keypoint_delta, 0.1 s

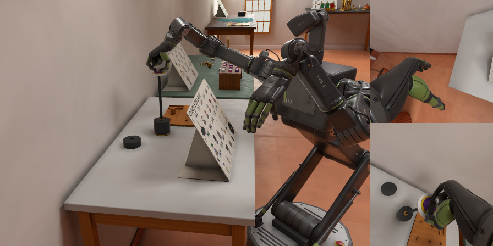R -130 408 1533, 0 100 0, -95 0 30, 10, tips 17 29 106, 18 65 108, 7 45 63, -11 43 56, -22 42 51. L 211 412 949, 0 100 0, 82 0 57, 96, tips 15 12 123, 21 -106 124, 4 -106 125, -13 -107 122, -28 -104 102. Base. Camera 708, -1 40 92, 100 3 0

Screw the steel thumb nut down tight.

R499499502512500511492501487t499492501i499507500m500500502r500499501l500499501 L500499501 B500500500
